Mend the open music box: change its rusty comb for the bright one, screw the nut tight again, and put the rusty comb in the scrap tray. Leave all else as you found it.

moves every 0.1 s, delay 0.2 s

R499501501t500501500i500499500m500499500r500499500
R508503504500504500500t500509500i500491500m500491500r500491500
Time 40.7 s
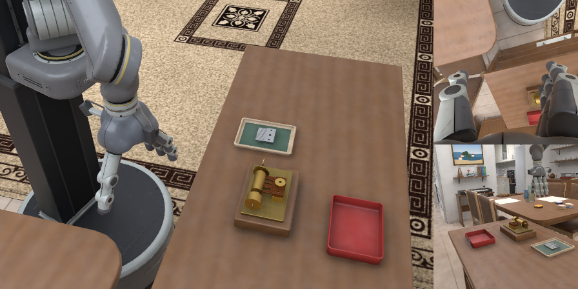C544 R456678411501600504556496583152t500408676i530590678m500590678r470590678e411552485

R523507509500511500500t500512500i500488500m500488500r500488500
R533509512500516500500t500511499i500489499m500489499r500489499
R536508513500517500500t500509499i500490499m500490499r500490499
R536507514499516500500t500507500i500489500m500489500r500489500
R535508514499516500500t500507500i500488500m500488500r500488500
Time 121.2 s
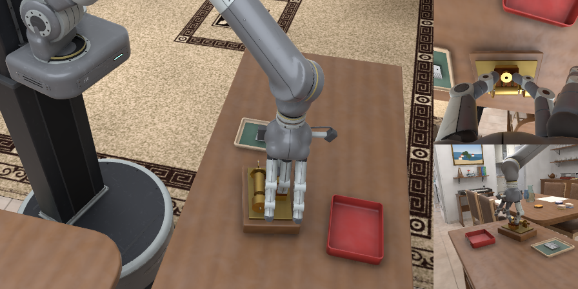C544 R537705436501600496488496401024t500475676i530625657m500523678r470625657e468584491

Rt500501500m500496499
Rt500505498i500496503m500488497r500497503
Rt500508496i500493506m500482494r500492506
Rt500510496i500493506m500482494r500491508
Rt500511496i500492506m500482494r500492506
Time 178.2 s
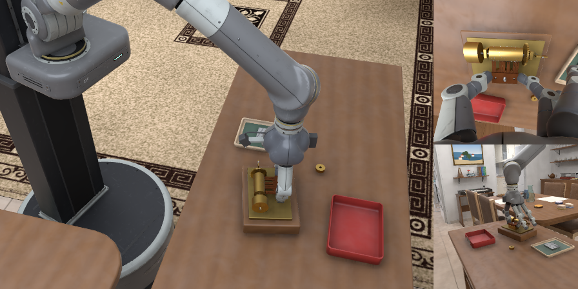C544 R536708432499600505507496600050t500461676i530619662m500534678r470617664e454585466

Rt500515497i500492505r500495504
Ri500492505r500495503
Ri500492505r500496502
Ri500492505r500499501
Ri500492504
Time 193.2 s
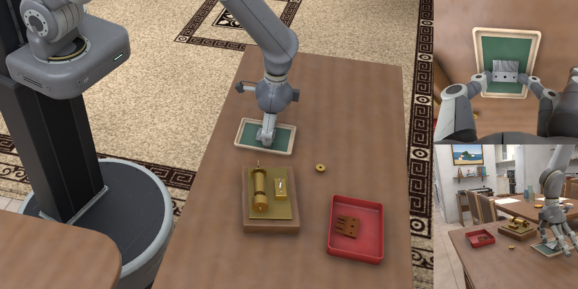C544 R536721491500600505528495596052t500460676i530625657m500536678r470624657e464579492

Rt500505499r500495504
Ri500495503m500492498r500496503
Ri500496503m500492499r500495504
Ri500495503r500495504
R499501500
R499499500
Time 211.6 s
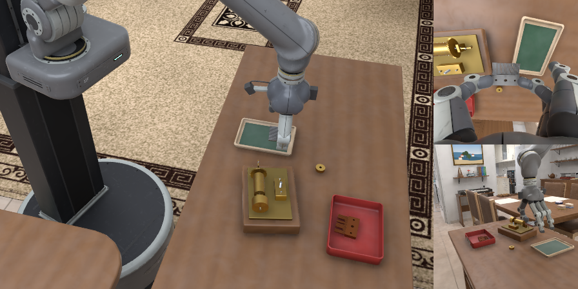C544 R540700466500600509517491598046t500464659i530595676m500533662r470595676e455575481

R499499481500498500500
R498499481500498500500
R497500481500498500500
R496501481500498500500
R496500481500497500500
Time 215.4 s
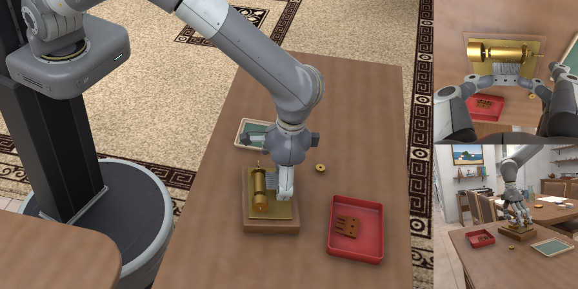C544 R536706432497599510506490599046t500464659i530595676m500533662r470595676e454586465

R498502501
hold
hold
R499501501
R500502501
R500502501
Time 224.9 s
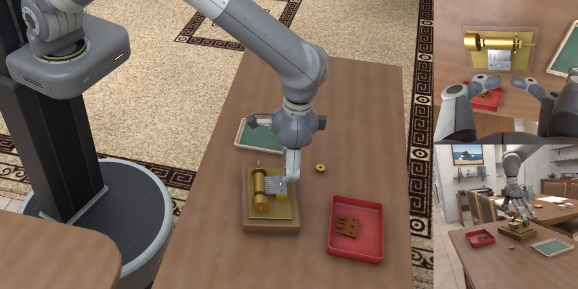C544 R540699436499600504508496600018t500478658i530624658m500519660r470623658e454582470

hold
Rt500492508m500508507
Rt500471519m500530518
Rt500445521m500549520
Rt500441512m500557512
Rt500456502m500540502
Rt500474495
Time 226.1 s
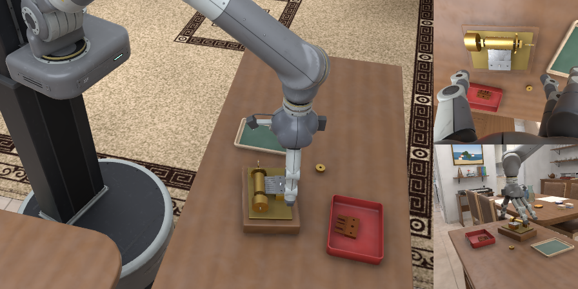C544 R540699436499600504508496600152t500409676i530624657m500588678r470623658e454582470

R509501509500502500500t500511499m500490499
R512501512500502500500t500508499m500490499
R515501515500502500500t500507499m500489499
R517501518500503500500t500506500m500488500
R517502518500503500500t500507500m500487500
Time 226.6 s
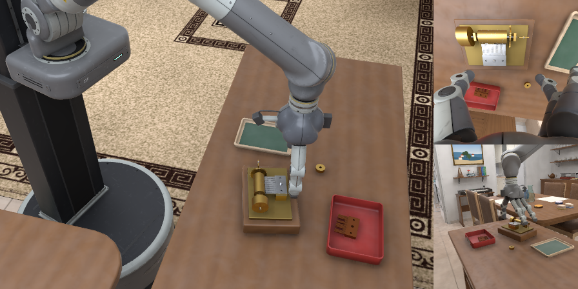C544 R544699439499600504511496599128t500422676i530624657m500573678r470623658e457584472

R517504518500503500500t500508500m500487501
R517506517499503499500t500508500m500487500
R516507518499504499500t500509500m500488500
R516509517500503500500t500509500m500488500
R516511515500503500500t500509500m500488500
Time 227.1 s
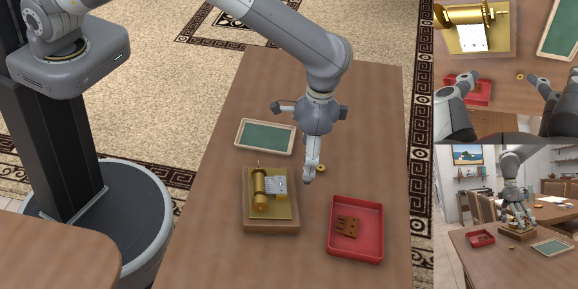C544 R554701448499600504517496599100t500432676i530624657m500555678r470623658e464589476

R515514515500503499500t500510500m500488500
R514515516500503499500t500510500m500488500
R512517513t500510500m500488500
R510520510500501500500t500511500m500495500
R505520506t500511500m500495500
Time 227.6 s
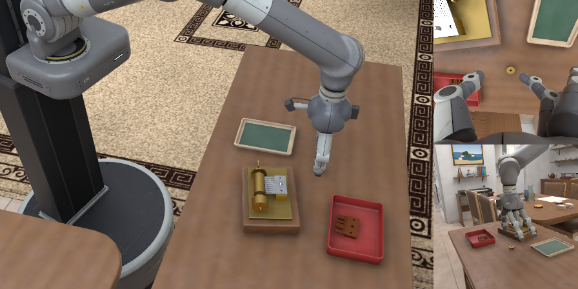C544 R565708457499600504523496597067t500445676i530624657m500536678r470623658e474599481

R502518503t500512500m500497500
R499513501t500512500
R498510501t500512500m500498500
R498505502t500501499m500498499
R498502502t500503499i500497502m500493499r500499500
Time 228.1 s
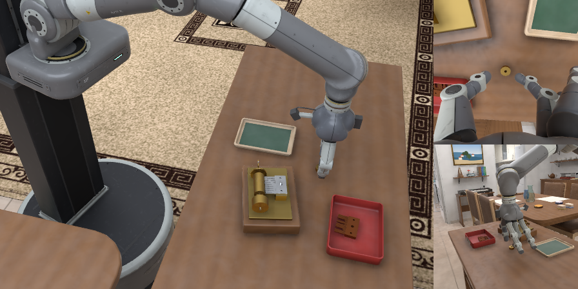C544 R567717459499600505524496597045t500460676i530624657m500529678r470623658e477606481

R498500501t500502500i500501500m500499500r500501499
Rt500505499i500499501m500497499r500501499
Rt500503500i500502499m500503501r500504496
Rt500501500m500502500
R498501501t500502500i500499501m500497500r500502498
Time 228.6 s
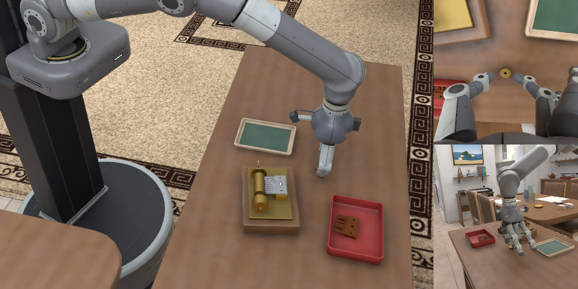C544 R567718459499600505524496597037t500465676i530624657m500526677r470621660e477606481

R498503500t500499500i500499500m500500501r500504496
R498504500501500499500t500503499i500499501m500495499r500504497
R498505501t500503500i500501499m500503500r500505496
R498506501t500502500m500499499r500504496
R498506501t500504500i500497502m500495499r500499500
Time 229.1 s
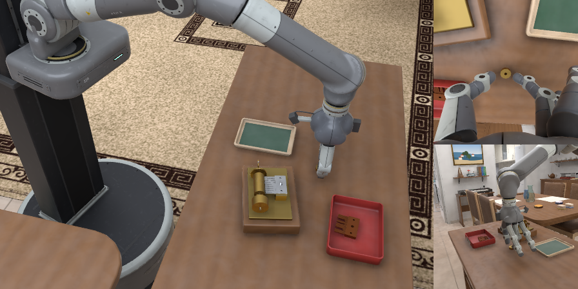C544 R567719459500600505524495597035t500467675i530623658m500525678r470620661e476606481

R498505501t500506499i500494505m500489497r500494505
R497504501t500501501i500503497m500503501r500504497
Ri500508493r500509492
R498501501t500498501r500509492
Ri500505496r500505496
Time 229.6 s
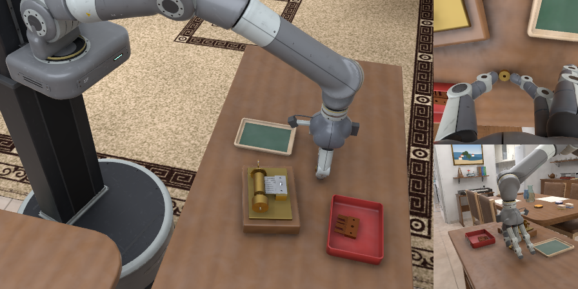C544 R567722459500600506524495597023t500472675i530616664m500519676r470616664e477607480

Ri500502498
hold
R498502500t500498500
R497502498
R496502498t500497501
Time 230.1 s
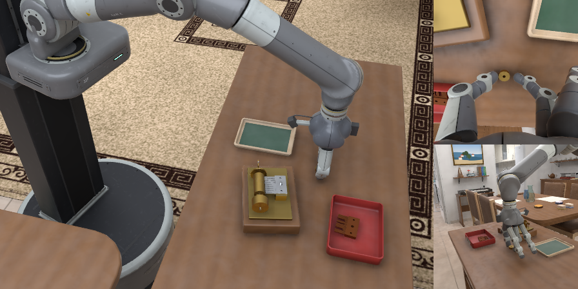C544 R567722459500600505524495597032t500472676i530624657m500527678r470624657e477607480

hold
hold
Rt500497501
Rt500497501
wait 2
Rt500504501m500495500
Rt500504500
Rt500504500m500495500
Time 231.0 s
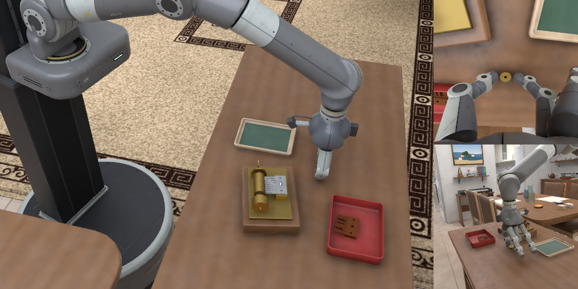C544 R566722458500600505524495597032t500471676i530625657m500527678r470625657e476607480

Rt500505500m500495500
R498502502t500505500m500495500
Rt500505500m500495500
Rt500505500m500499500
Rt500504499i500499501m500494498r500498501
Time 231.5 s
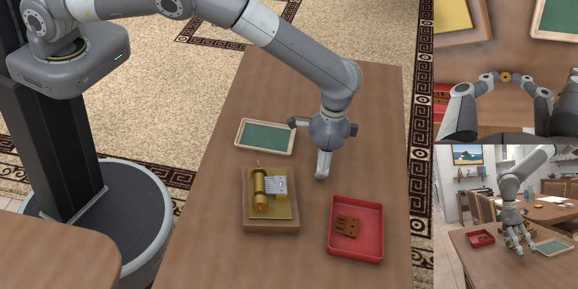C544 R566722458500600505524495597022t500475676i530625657m500520678r470625657e476607480

Rt500508497i500494505m500487495r500495505
Rt500511495i500493506m500481492r500493506
Ri500493506r500492506
Rt500512496i500492506r500492506
Ri500492506r500492506
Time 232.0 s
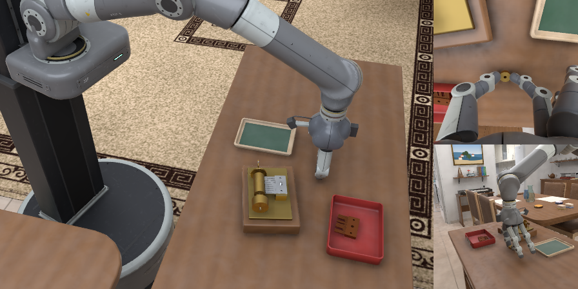C544 R566722458500600505524495597017t500477675i530619662m500518678r470618662e476607480

Ri500492506r500492505
Ri500492505r500492505
Ri500492505r500492505
Rr500492505
Ri500493504r500492505
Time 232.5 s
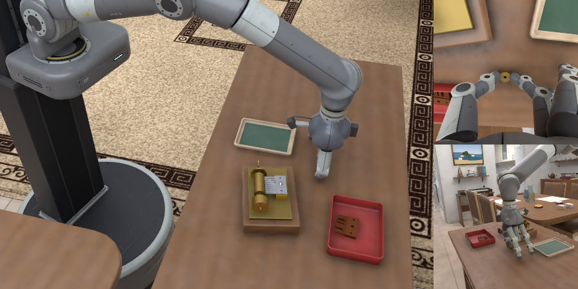C544 R566722458500600505524495597017t500477676i530608670m500518677r470607670e476607480

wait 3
Ri500498501r500499500
hold
hold
R499501502i500498501r500497501
R499499502
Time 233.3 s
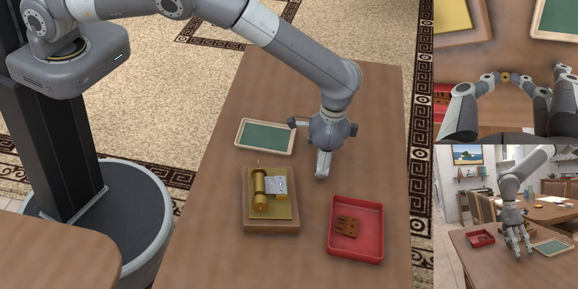C544 R566722458500600505524495597017t500477676i530599675m500518677r470598675e476607480

R499497502
R498495501
R498494500
R499494501
R499496501
hold
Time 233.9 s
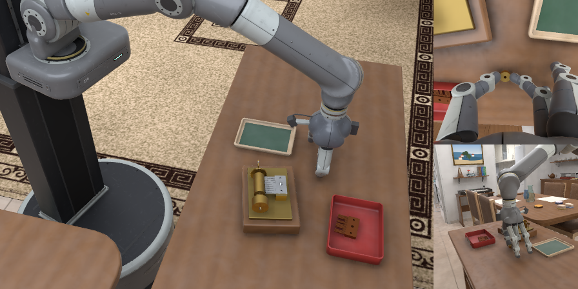C544 R566720458500600505524495597017t500477676i530598676m500518678r470595676e476606480

hold
hold
R498500501
hold
R497500501
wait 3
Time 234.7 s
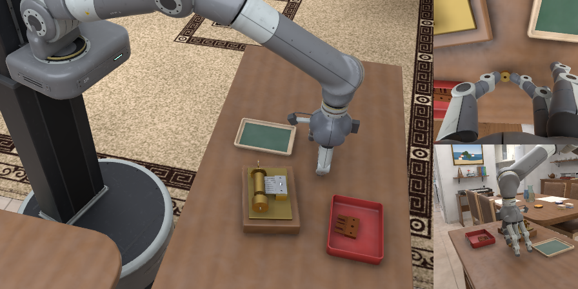C544 R566719458500600506524495597017t500477676i530598676m500518678r470595676e476605480

R499496501
R498492501
R497488501
R497486501500499500500
R496482500
R494479499500499500500
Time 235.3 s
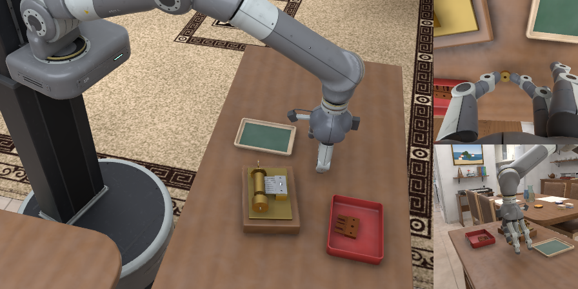C544 R566715458500600506524495597017t500477676i530598676m500518678r470595676e475602480

R491479496500498500500
R489481492500497501500
R487483490500497501500
R485486489500498500500
R484490488500498500500
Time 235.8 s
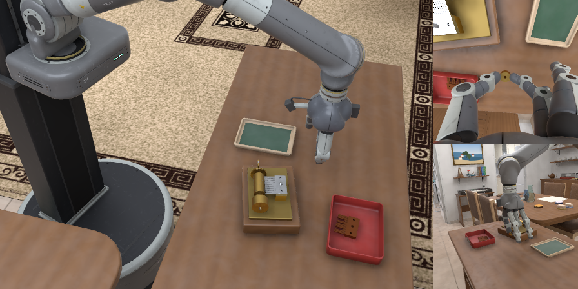C544 R563705456500600505520495598017t500477676i530598676m500518678r470595676e471596480

R483494487500497500500
R483495486500497500500
R482495486500497500500
R481496485500497500500
R481498484500497501500
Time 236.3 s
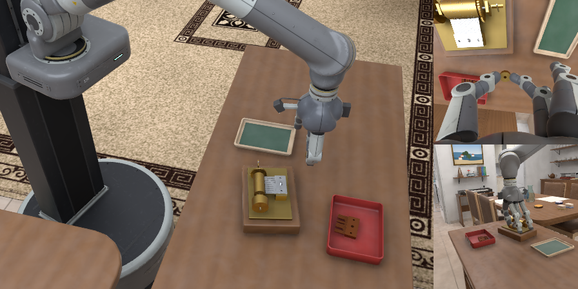C544 R554699448500600505514495599017t500477676i530598676m500518678r470595676e463588475

R481498483500497501500
R480499484500497500500
R481501485500497500500
R482503486500497500500
R485505488500497500500
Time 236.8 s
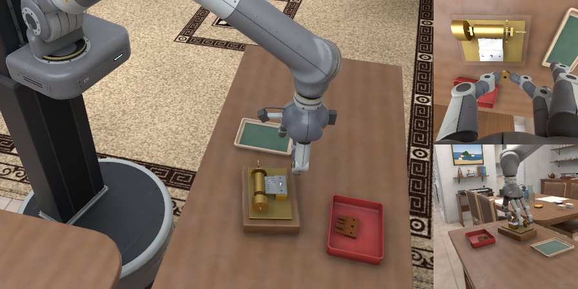C544 R544698438499600505508495600017t500477676i530598676m500518678r470595676e456584471

R487506491
R489505494499498500500
R492504497
R496502499
hold
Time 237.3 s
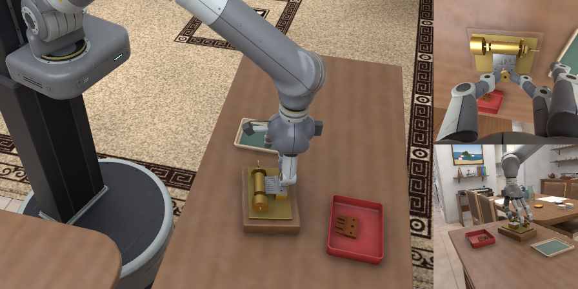C544 R537701433499600505503495600017t500477676i530598676m500518678r470595676e453582468

hold
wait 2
R499501501
R499503501
R499503501
R499502501
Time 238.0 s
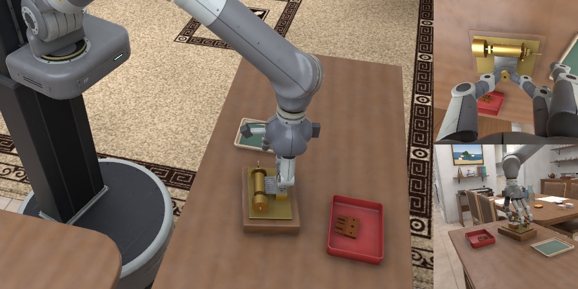C544 R537701432499600505504495600017t500477676i530598676m500518678r470595676e453583468

R499502501
R499503501
hold
R499502502
R499502502
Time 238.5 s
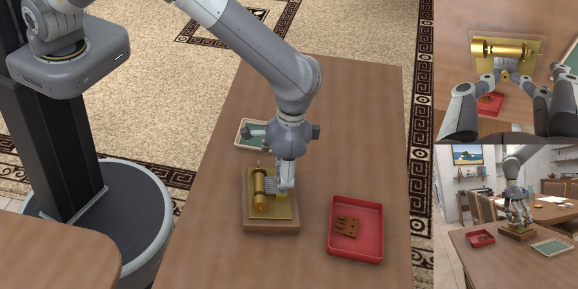C544 R537703432499600505504495600017t500477676i530598676m500518678r470595676e453583468

R499503501
Rt500512495m500484494
R499501501
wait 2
R499501502500502500500
R499501502500505500500
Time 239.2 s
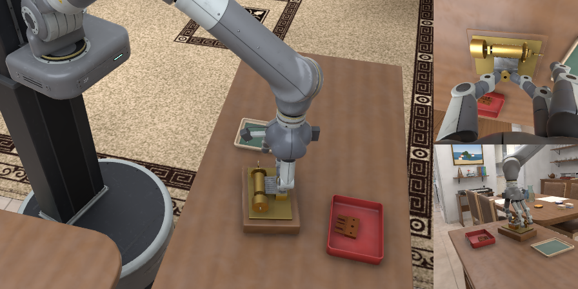C544 R537704432499600505504495600017t500478675i530598676m500518678r470595676e453584468

R499501502500508500500
R499501501500510500500
R499501501500513500500
R499502501500515500500
R499502501500516500500
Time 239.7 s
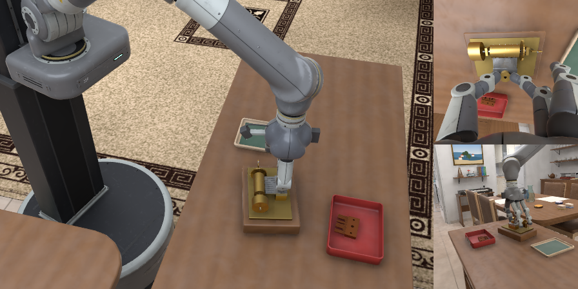C544 R537704432499600505515495599017t500478675i530598676m500518678r470595676e454583468

R499502501500517500500
R499502501500517500500
R499502501500516500500
R499502501500516500500
R499502501500516500500
